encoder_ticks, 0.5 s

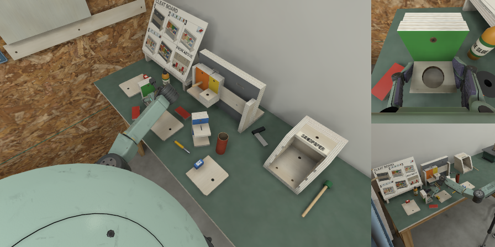R joints -94 86 82 83 142 79 -71, 603 658 48, 11 76 -64, 99 -14 0, 80. Torso joints 607. Base. Camera 218 -24 784, 41 46 -79, 72 -70 -3
976,3028,2986,2987,3664,2950,1236,80,607,0,0,2048

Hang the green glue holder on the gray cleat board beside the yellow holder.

977,3034,2980,2987,3658,2955,1240,68,607,0,0,2048
